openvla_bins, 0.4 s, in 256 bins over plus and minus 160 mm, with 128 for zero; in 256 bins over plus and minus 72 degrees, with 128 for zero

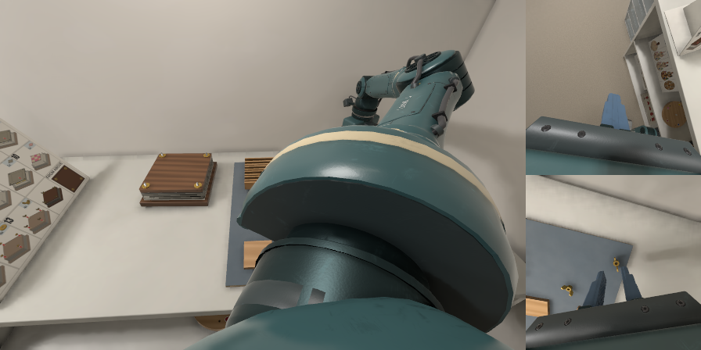R 303 -85 783, 0 77 64, 87 -32 38, 28. L -468 331 98, -33 60 73, 44 -58 68, 0. Base. Head -64 40. Camera 519, 0 -77 -64

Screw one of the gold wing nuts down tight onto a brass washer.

131 141 137 128 129 129 65 128 128 128 128 128 128 0 128 128 128 128 128
